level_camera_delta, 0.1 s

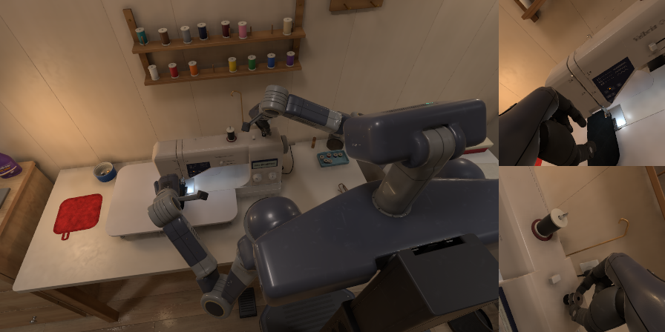R 28 682 737, 26 96 13, -60 5 80, 6, tips 15 32 124, 16 62 126, 7 44 66, -10 42 59, -21 40 54. L -274 776 537, -9 95 30, 26 31 -91, 12, tips 15 -28 125, 15 -66 126, 6 -44 74, -10 -40 66, -22 -39 60. Base. Camera 1749, -3 77 64, 100 4 0

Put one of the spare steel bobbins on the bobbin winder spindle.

R500500500500500500494t500506498i501494498m500500501r501500500l501500500 L500500500500500500501t500499500i500500500m500500500r500500500l500500500 B500500500
